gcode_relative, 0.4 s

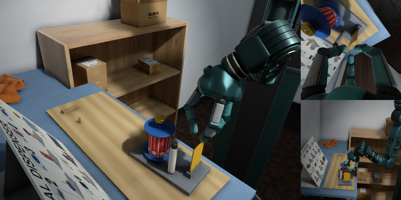R 405 -45 1011, 30 -6 -95, 3 100 -5, 24, tips 0 -20 152, 17 10 153, -17 10 152. Camera 827 84 1344, -72 -48 -51, -57 82 4

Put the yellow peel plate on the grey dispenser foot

G91 G1 X-26.8 Y4.8 Z41.1 A-3.2 B1.2 C11.2 S67.1
M100 (thumb) 0.0 -17.4 0.1
M100 (index) 15.1 9.0 0.0
M100 (middle) -15.4 8.6 0.0
